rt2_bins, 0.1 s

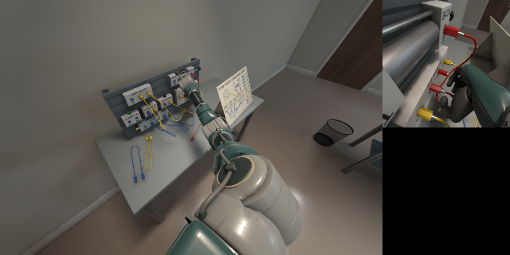R 604 -657 929, 45 -6 -89, -15 -99 -1, 13, tips 18 27 106, 17 67 107, 7 43 74, -10 40 66, -22 39 59. Base. Head -51 48. Camera 104 -67 1451, 42 -52 -75, -78 -63 0

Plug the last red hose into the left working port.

0 124 129 136 128 128 128 220 128 128 128 128 128 128 128 128 128 128 128 128 128 128 128 128 128 128 128 128
